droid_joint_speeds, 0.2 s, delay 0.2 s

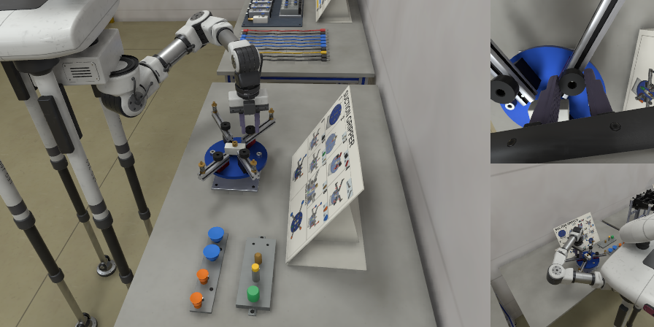R joints -55 105 76 123 70 94 15, 619 -62 135, 0 1 -100, 100 8 1, 29. Torso joints 592. Base. Camera 661 -1060 820, -5 77 -63, 100 2 -5

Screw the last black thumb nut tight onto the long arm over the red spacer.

[0.04, -0.19, -0.10, 0.01, 0.10, 0.17, 1.47, 0.79, 0.000, 0.000, 0.000, 0.00]
